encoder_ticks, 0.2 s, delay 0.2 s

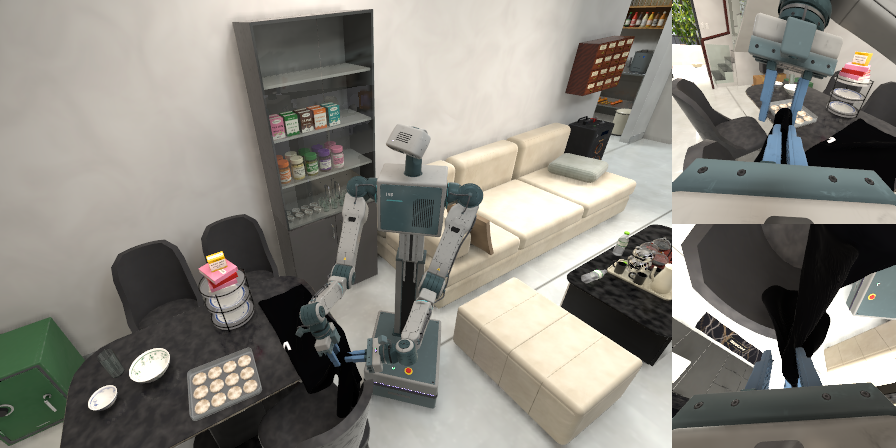R joints 47 2 68 25 -107 89, 745 -176 1085, 10 39 -92, -98 -11 -16, 32. L joints 39 -16 55 63 -72 -81, 727 -140 1081, 17 -96 -21, -98 -18 0, 6. Torso joints 915. Camera 1448 114 2162, -79 -28 -55, -29 96 -8
2579,2067,2818,2336,835,3065,32,2488,1861,2670,2763,1231,1122,6,915

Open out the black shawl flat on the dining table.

2546,2107,2913,2348,816,3002,45,2488,1860,2672,2762,1231,1122,7,915
